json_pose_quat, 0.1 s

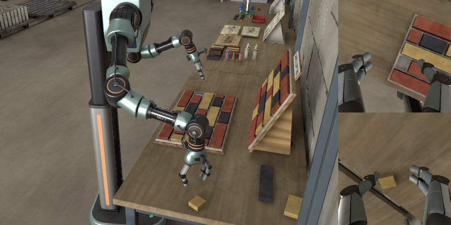R 386 -589 931, -1 1 -100, 77 63 0, 65, tips 0 -41 145, 12 41 146, -12 41 146. L 400 290 1010, 39 14 -91, 16 -98 -8, 102, tips 0 60 146, 12 -59 147, -12 -59 147. Base. Camera 381 -1644 1791, -8 87 -48, 100 9 0
{"right": {"position": [0.386, -0.589, 0.931], "rotation": [0.006, -0.427, -0.904, -0.004], "gripper": 0.065, "thumb": [0.000, -0.041, 0.145], "index": [0.012, 0.041, 0.146], "middle": [-0.012, 0.041, 0.146]}, "left": {"position": [0.400, 0.290, 1.010], "rotation": [0.057, -0.974, -0.068, -0.206], "gripper": 0.102, "thumb": [0.000, 0.060, 0.146], "index": [0.012, -0.059, 0.147], "middle": [-0.012, -0.059, 0.147]}, "base": [0.000, 0.000, 0.000]}

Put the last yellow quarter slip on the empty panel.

{"right": {"position": [0.396, -0.629, 0.930], "rotation": [0.001, -0.374, -0.927, -0.001], "gripper": 0.066, "thumb": [0.000, -0.042, 0.145], "index": [0.012, 0.040, 0.146], "middle": [-0.012, 0.041, 0.147]}, "left": {"rotation": [0.056, -0.974, -0.068, -0.206], "thumb": [0.000, 0.059, 0.145]}}
